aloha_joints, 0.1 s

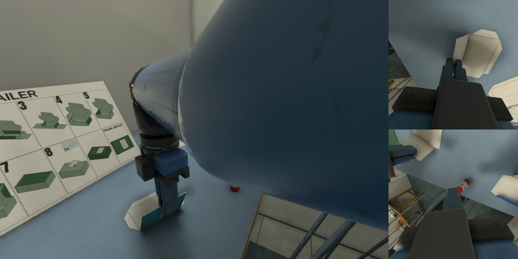R joints -11 -1 93 31 -103 -19, 354 -50 126, -30 46 -84, 46 -70 -55, 0. L joints -14 -14 100 1 -88 104, 324 153 59, -4 0 -100, 100 0 -4, 8. Torso joints 801. Base. Camera 70 285 321, 73 -58 -35, -63 -78 -2
[-0.241, -0.249, 1.740, 0.010, -1.528, 1.814, 0.08, -0.183, -0.024, 1.620, 0.546, -1.804, -0.329, 0.00, 0.801, 0.000, 0.000, 0.000]

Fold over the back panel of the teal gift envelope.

[-0.200, -0.119, 1.624, 0.040, -1.696, 1.770, 0.00, -0.183, -0.022, 1.617, 0.546, -1.805, -0.328, 0.01, 0.801, 0.000, 0.000, 0.000]
